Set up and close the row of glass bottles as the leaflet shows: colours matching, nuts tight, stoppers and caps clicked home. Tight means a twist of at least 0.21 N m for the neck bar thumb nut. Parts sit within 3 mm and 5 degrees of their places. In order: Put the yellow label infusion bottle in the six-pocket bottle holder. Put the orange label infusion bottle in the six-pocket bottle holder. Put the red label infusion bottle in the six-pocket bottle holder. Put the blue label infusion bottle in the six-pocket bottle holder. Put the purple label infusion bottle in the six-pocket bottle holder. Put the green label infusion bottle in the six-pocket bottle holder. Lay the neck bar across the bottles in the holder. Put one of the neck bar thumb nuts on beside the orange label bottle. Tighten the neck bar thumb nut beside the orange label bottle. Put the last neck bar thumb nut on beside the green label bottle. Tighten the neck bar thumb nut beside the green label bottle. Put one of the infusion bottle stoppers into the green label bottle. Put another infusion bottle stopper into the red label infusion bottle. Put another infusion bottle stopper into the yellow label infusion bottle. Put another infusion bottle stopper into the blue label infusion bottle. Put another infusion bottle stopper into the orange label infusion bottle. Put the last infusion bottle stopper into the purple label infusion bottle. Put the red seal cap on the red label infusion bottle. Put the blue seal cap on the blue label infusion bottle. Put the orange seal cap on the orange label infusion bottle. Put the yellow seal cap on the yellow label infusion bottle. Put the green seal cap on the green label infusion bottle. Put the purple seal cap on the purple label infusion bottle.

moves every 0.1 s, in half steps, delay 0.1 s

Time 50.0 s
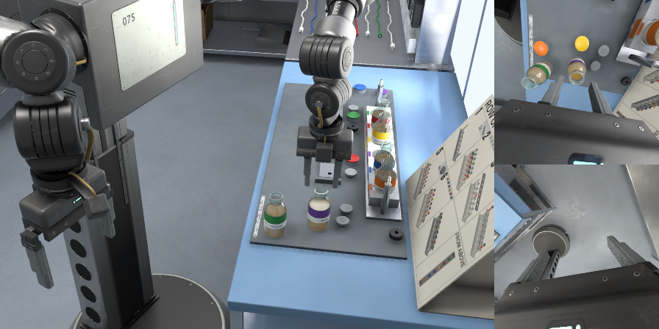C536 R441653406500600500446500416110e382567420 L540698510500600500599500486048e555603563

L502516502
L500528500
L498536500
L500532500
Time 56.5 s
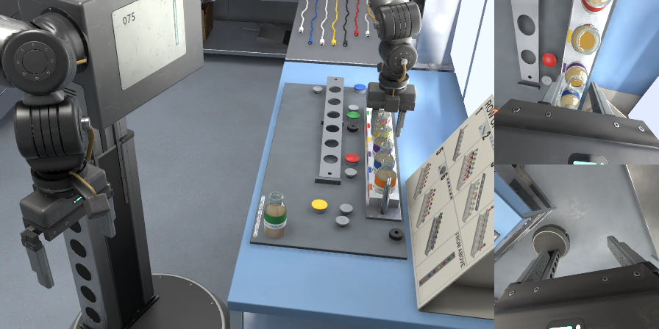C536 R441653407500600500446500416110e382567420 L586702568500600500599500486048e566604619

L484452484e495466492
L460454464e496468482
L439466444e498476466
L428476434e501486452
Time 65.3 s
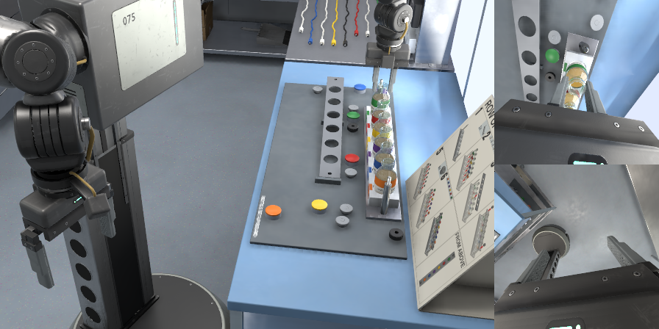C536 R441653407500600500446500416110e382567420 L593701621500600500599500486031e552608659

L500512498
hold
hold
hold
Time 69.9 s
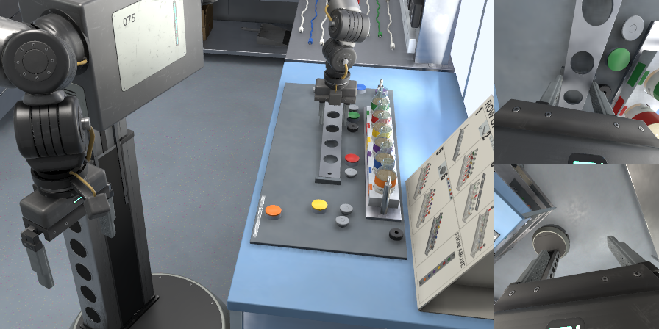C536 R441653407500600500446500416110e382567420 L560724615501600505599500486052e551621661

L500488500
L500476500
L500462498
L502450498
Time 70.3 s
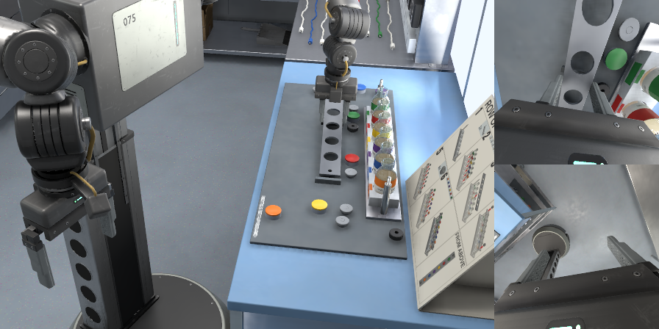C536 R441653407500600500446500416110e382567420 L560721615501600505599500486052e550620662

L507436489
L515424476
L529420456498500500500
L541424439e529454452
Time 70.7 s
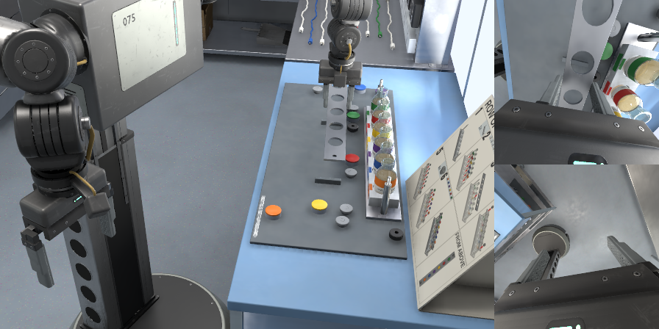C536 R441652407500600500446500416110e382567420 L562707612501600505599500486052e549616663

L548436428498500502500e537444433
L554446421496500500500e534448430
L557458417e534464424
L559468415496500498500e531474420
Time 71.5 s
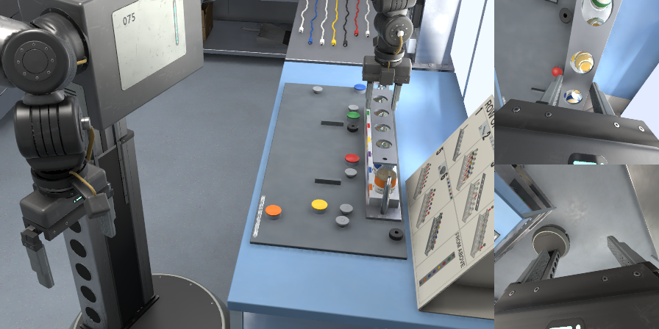C536 R441653407500600500446500416110e382567420 L584691581500600501599501486052e562602633

L511524487
L502516498
L498508500
L498502500
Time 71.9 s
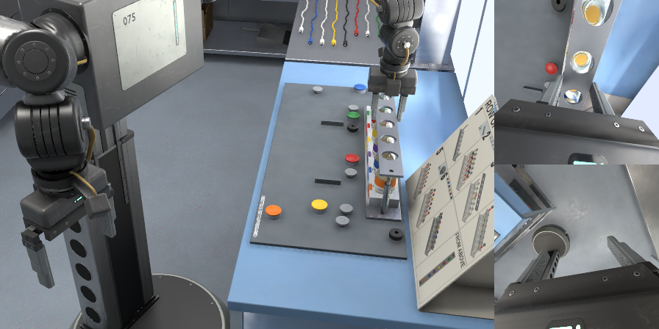C536 R441652407500600500446500416110e382567420 L587697577500600500599500486052e564605628

hold
hold
hold
hold
hold
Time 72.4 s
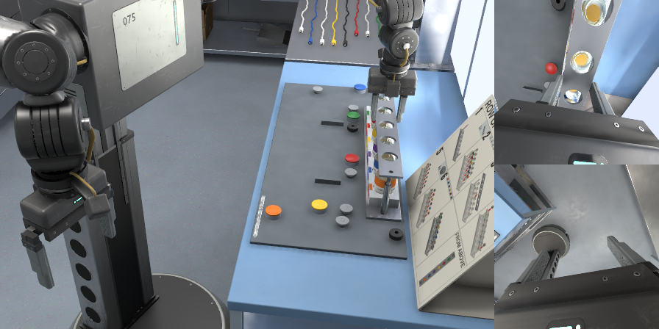C536 R441653406500600500446500416110e382567420 L587697577500600500599500486052e564605628

L500504500
L500510498500502500500
L498514498
L498514500
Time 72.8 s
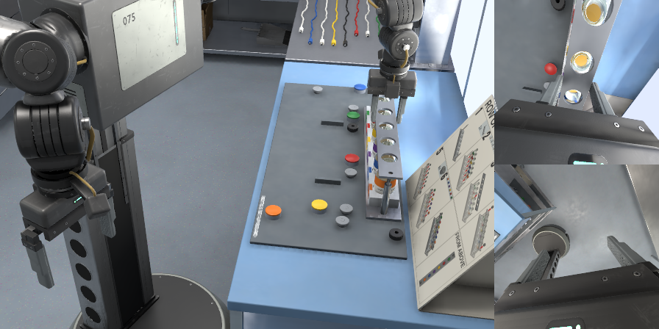C536 R441653407500600500446500416110e382567420 L587698576500600500599500486052e564606628

hold
L500500500
hold
hold
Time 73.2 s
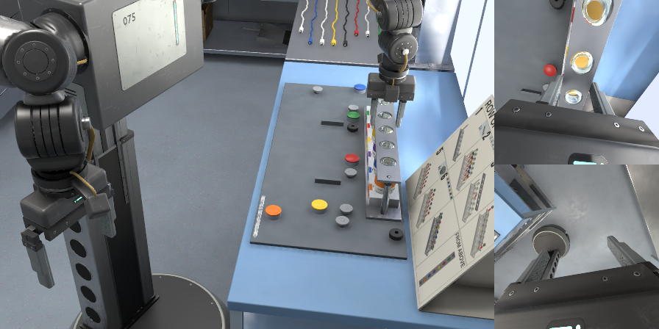C536 R441653407500600500446500416110e382567420 L587701576500600500599500485052e565607628

L500504500
L500512500
L500518500
L500516500
L498508500
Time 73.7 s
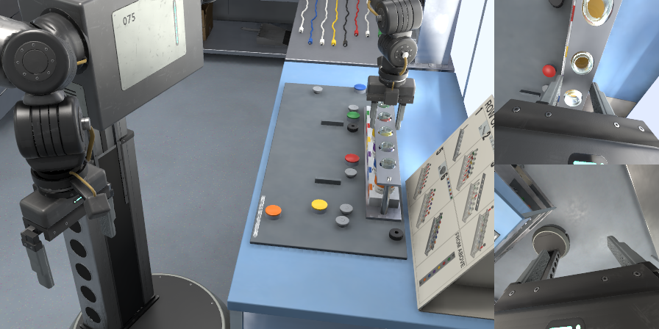C536 R441653407500600500446500416110e382567420 L587703576500600500599500486052e565609627

hold
hold
hold
L500502500498500500514
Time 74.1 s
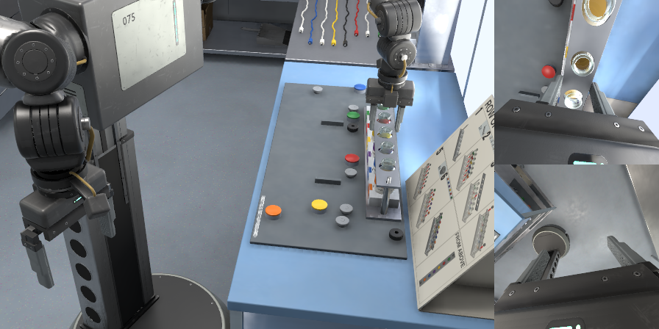C536 R441653407500600500446500416110e382567420 L587704576500600500599500486052e565610627

L500502500498500500509
L500502500500500500500
hold
hold
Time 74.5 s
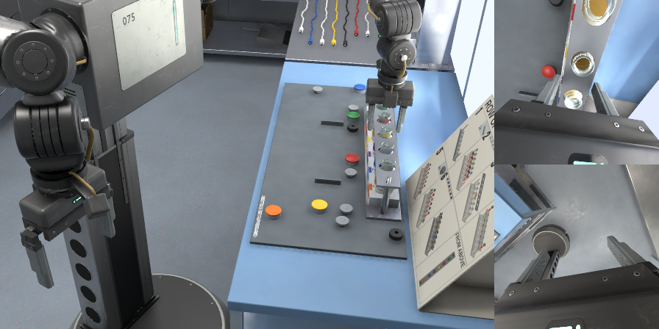C536 R441653407500600500446500416110e382567420 L587704576500600500599500485061e565610627

hold
L500494502
L500484502
L500470496e498478500
L499458488e498468496
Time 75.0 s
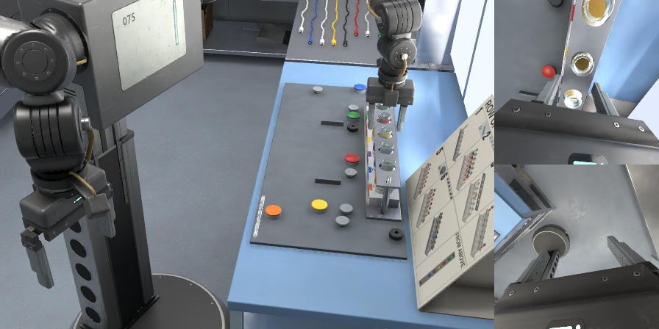C536 R441653407500600500446500416110e382567420 L587703577500600500599500486061e565609628

L496458466
L495468438
L494478414
L495484400
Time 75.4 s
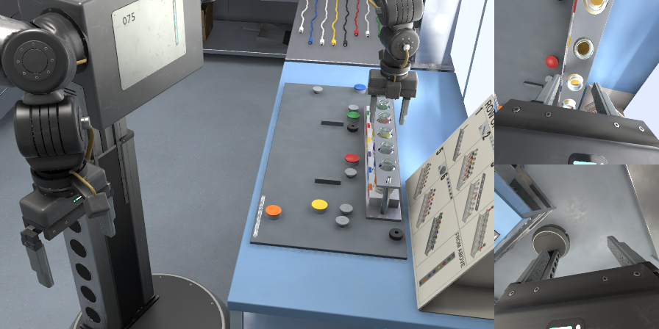C536 R441652407500600500446500416110e382567420 L586695570500600500599500486061e565604622

L494488396
L494490396
L492494396
L492498396e486496397
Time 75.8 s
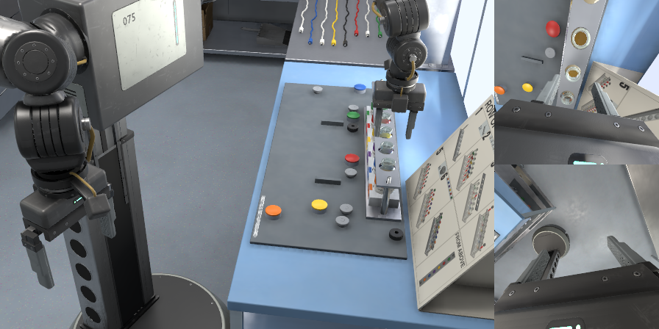C536 R441653406500600500446500416110e382567420 L585692548500600500599500486061e566603602

L494504396
L494506396
L494514396
L495520398
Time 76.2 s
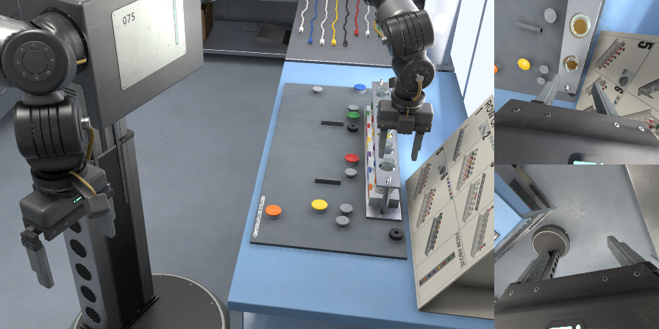C536 R441653407500600500446500416110e382567420 L584693528500600500599500486061e562604579

L493534404
L494550412
L496568432
L500582462
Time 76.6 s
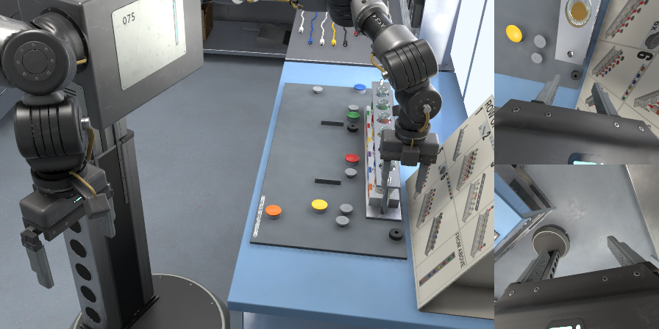C536 R441653406500600500446500416110e382567420 L582700505499600500599501486061e552613556

L502578486
L504562500
L502542504
L500526502
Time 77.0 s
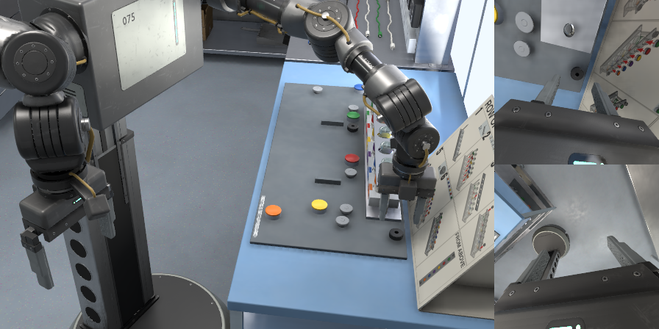C536 R441653406500600500446500416110e382567420 L582715500499600500599501486061e543626545

L500514500
L500506500
L502504500
hold
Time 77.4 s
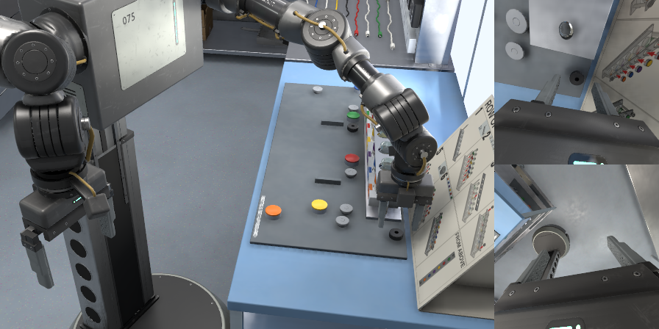C536 R441653406500600500446500416110e382567420 L582719500500600500599500486061e542629545

L500500502
hold
hold
L500500500500500500481
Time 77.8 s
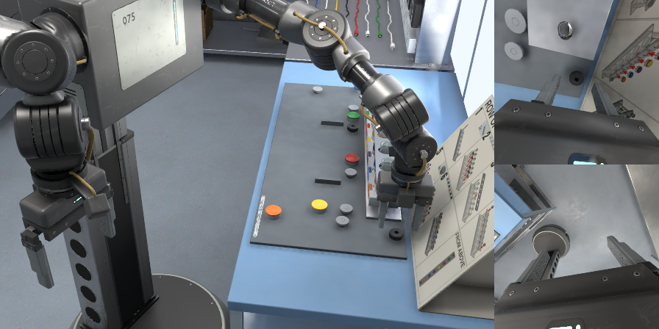C536 R441653407500600500446500416110e382567420 L582719500500600500599500486061e542630545

hold
hold
hold
L500506500
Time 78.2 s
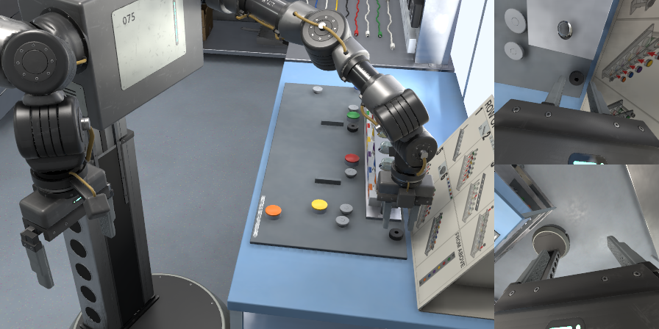C536 R441653406500600500446500416110e382567420 L582719500500600500599500486042e542630544

L500518500
L500526500
L500528500e492520497
L500522500e496514498
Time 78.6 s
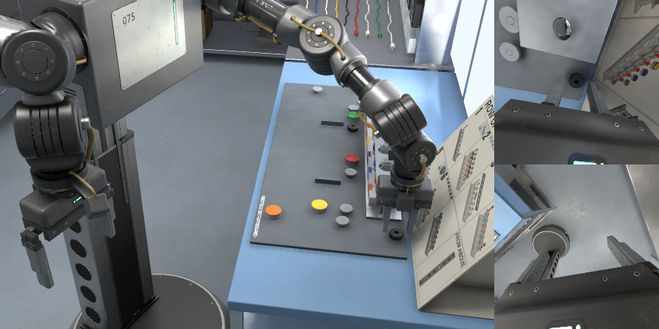C536 R441653406500600500446500416110e382567420 L582723500500600500599500486042e540633543

Le498508498
hold
hold
hold
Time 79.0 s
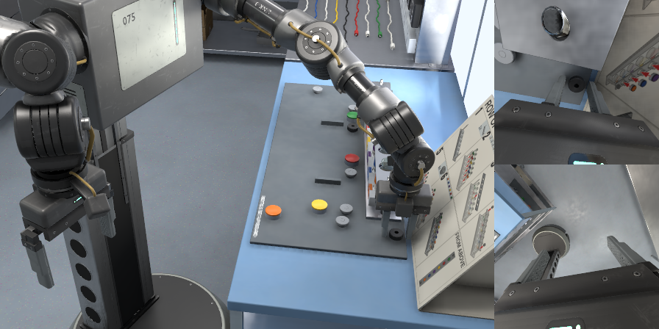C536 R441653407500600500446500416110e382567420 L582725500500600500599500486042e540635543

L500500500500500500478
hold
hold
hold
hold
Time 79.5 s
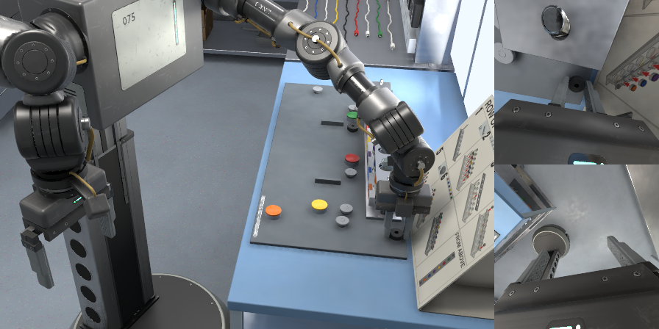C536 R441653406500600500446500416110e382567420 L582725500500600500599500486029e540635543

hold
L500494500
L500484502
L500466502
L500446500
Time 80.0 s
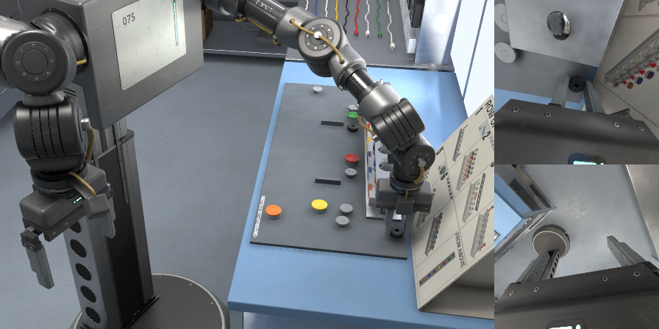C536 R441653406500600500446500416110e382567420 L582723500500600500599500486029e541633543

L500426502500498500500
L499412506
L496408519500496500500
L492412537500490502500
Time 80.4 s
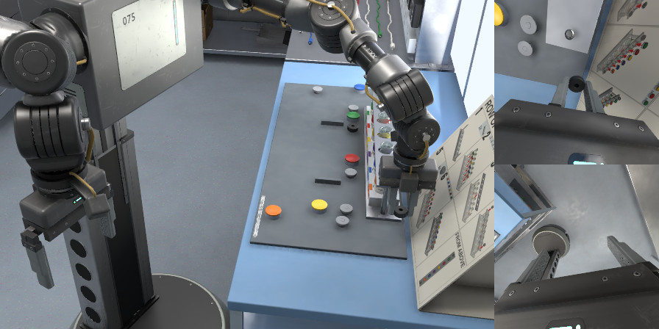C536 R441653406500600500446500416110e382567420 L582710500501600500599499487029e546621548

L490422555500486502500e547426579
L490436568500484502500e542428584
L487450566500484502500e531436575
L490466551500486502500e521460558
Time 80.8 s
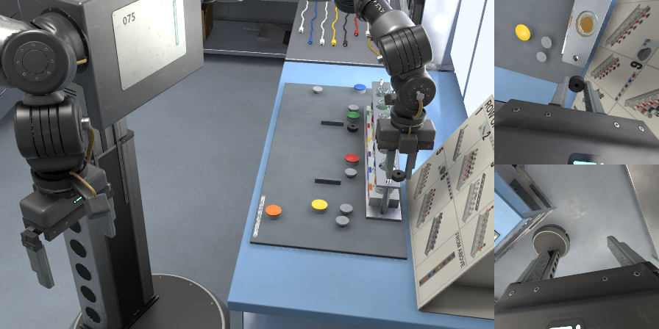C536 R441653406500600500446500416110e382567420 L581693510501600500600499495029e556606564

L492482535500490502500e512478539
L495492523e509492523
L497498512502498500500e503496512
L499500508502498500500
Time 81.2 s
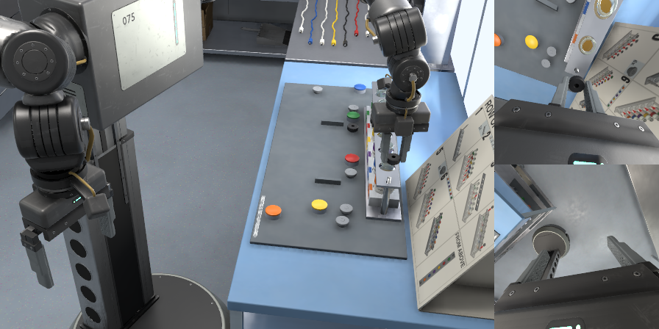C536 R441653407500600500446500416110e382567420 L579688518500600499600500503029e559599574

L500502504
hold
hold
hold
L500518500
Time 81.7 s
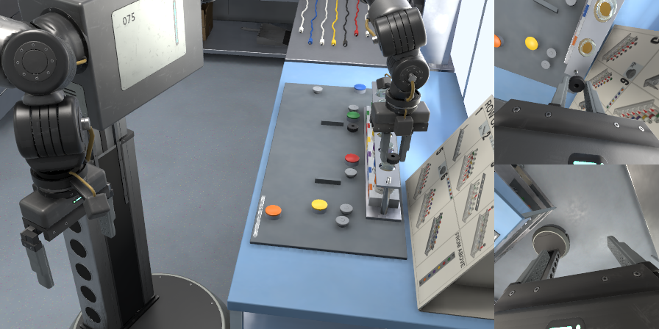C536 R441653406500600500446500416110e382567420 L579688519500600500600500503029e559599574

L500534500
L500540502
L500532500
L500524500
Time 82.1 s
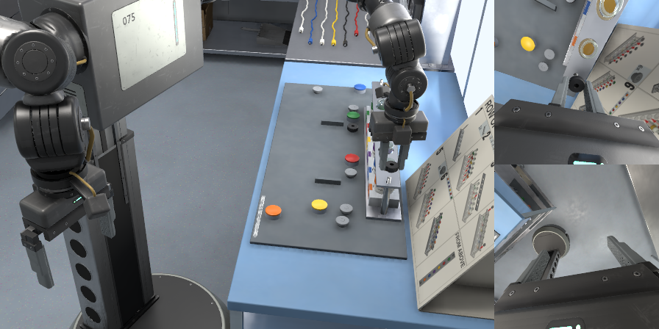C536 R441653406500600500446500416110e382567420 L579694520500600500600500503029e560603574

L498516500
L498514502
L498514502
L500514500
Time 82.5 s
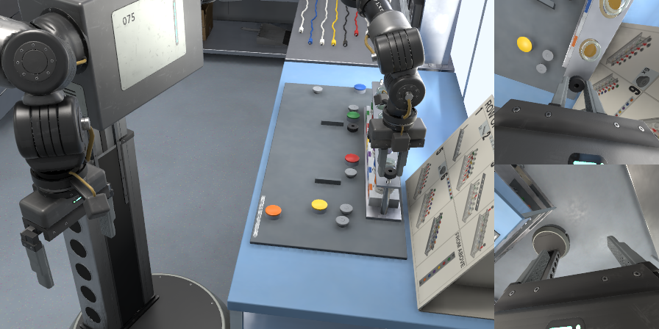C536 R441653406500600500446500416110e382567420 L579698520500600500600500503029e560606573

L500512500
hold
hold
L500502502500546500500
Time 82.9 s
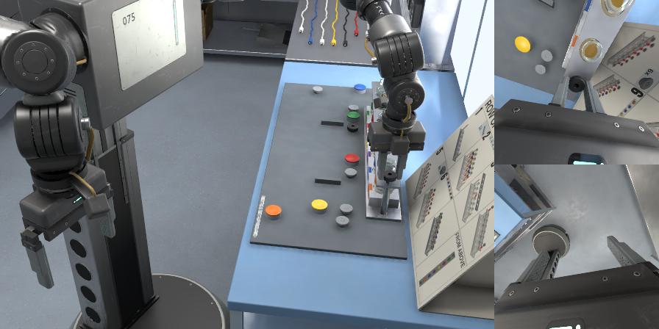C536 R441653406500600500446500416110e382567420 L579700519500600500600500503029e560608573

L500502500500592500500
L502502500500610500500e493472493
L502502500500610500500
L502502500500612500500e495486494
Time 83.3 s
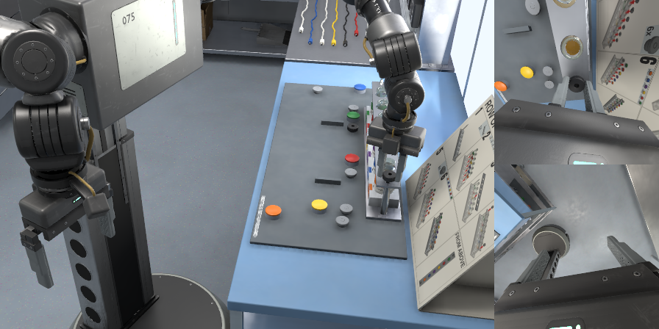C536 R441652407500600500446500416110e382567420 L579700519500600500583500444029e560604572

L502502500500612500500e500500502
L502502500500612500500
L502502500500610500500e500500500
L502502500500612498500e502508502
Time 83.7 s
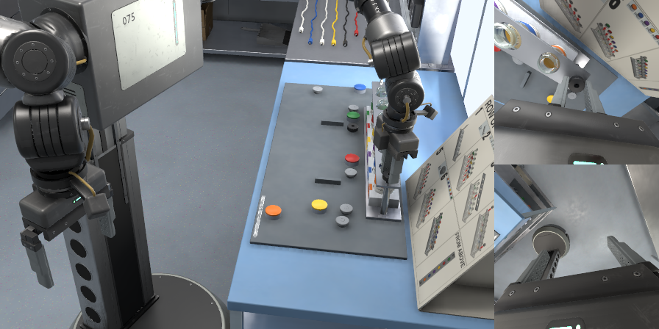C536 R441653407500600500446500416110e382567420 L579700519500600500515500401029e559602571

L502502500500614500500
L502502500500610500500e500502498
L500502500500610498500e502506502
L500502500500612500500
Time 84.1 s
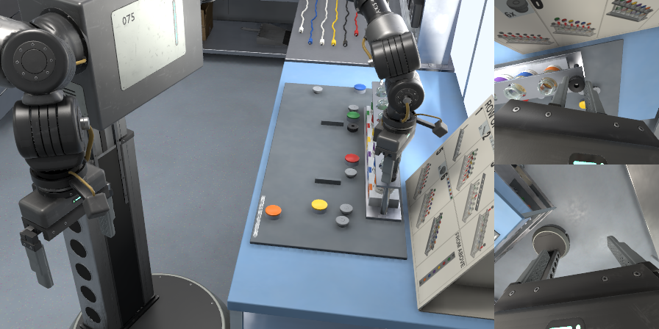C536 R440652406500600500446500416110e382567420 L579700519500600500438500422029e559602571

L500502500500612500500e500500500
L500502500500612498500e502506502
L500502500500612500500e500500500
L500502500500614500500e500502498
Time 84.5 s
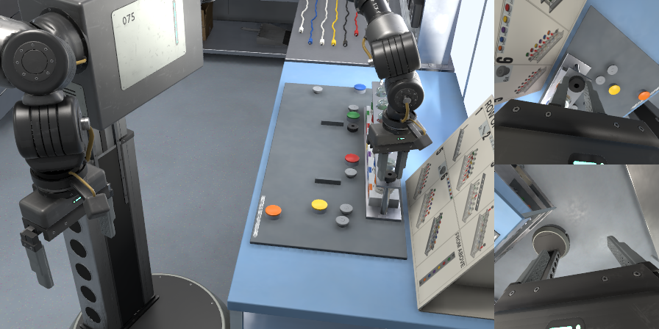C536 R441653406500600500446500416110e382567420 L579700519500600500400500493029e559603572

L500502500500610500500e500502498
L500502500500612500500e502506504
L500502500500612500500
L500500500500610500500
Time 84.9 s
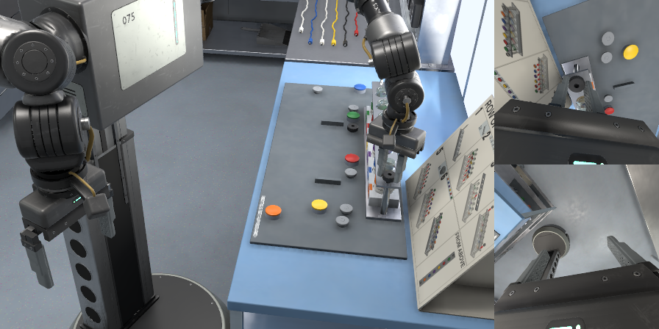C536 R441653406500600500446500416110e382567420 L579700519500600500427500569029e559603571

L500500500500602498500
L500500500500566500500
hold
hold
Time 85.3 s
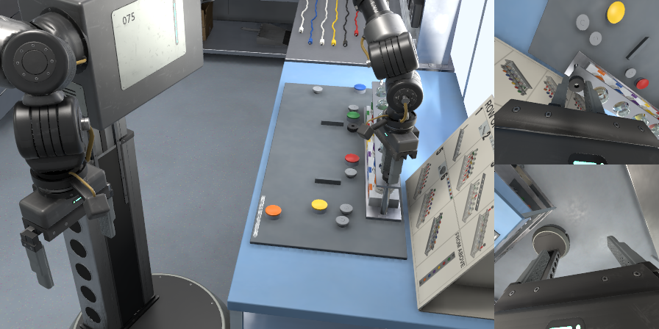C536 R441653406500600500446500416110e382567420 L579700519500600500477500597029e558599570

L500500500500500500500
L500500500500500500515
L500500500500500500510
hold
hold
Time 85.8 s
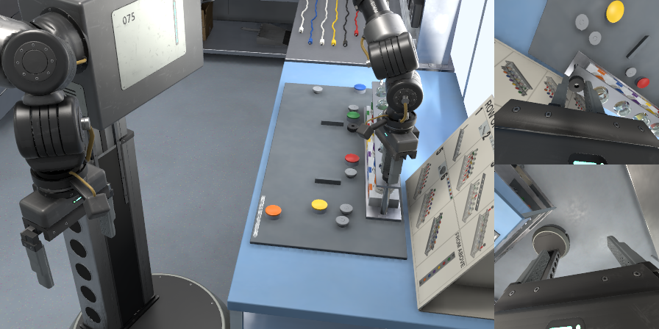C536 R441653406500600500446500416110e382567420 L579700519500600500479500598036e558599570

L500500500500492500500
L500500500500454500500
L500500500500412500500
L500500502500390500500
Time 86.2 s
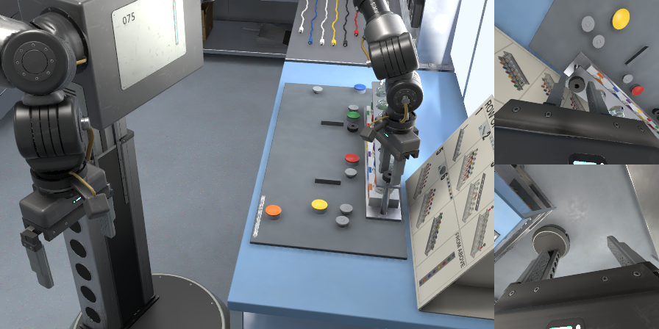C536 R441653406500600500446500416110e382567420 L578700519500600500457500590039e558600570

L500500502500386500500
L500500500500388500500
L500500500500388500500
L500500500500388500500
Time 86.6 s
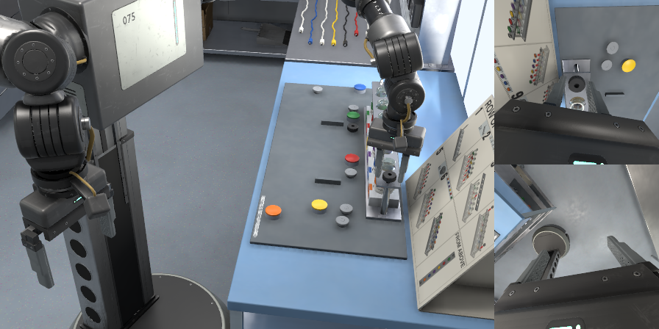C536 R441653407500600500446500416110e382567420 L579700519500600500404500529039e560605572

L500502500500388500500
L500500500500388500500e502512504
L500500502500388500500e500498502
L500498500500386498500
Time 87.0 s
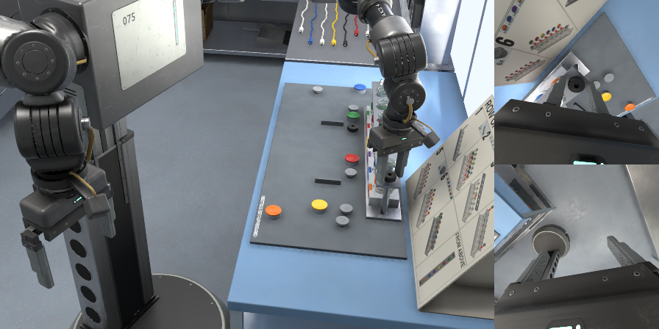C536 R441653407500600500446500416110e382567420 L579700519499600500409499458039e561610574

L498498500500386500500e500500500
L500500500500388500500e500496500
L500500500500388500500e500496500
L500502500500388500500e500498500
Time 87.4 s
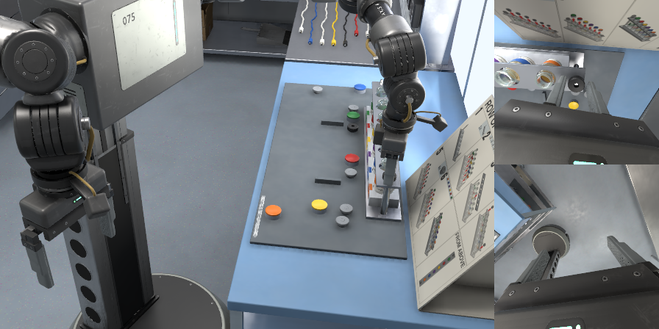C536 R441653406500600500446500416110e382567420 L579700519500600500479500402039e561610574

L500500500500384500500
L500498500500388500500e500500500
L500500502500388500500e500498500
L500500500500386500500e500496500
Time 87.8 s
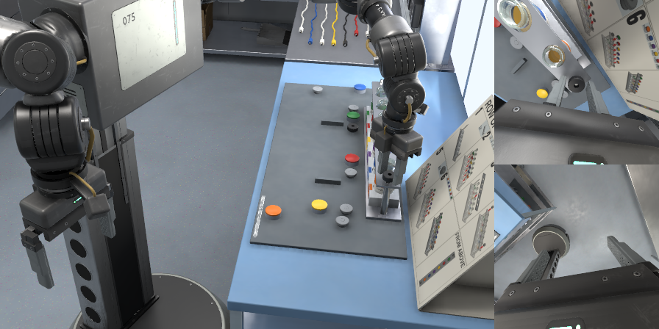C536 R441653407500600500446500416110e382567420 L579700519500600500558500419039e561610574

L500500500500386502500e500498500
L500500500500386502500e500498500
L500500502500388500500e500500500
L500500502500386500500e500502500
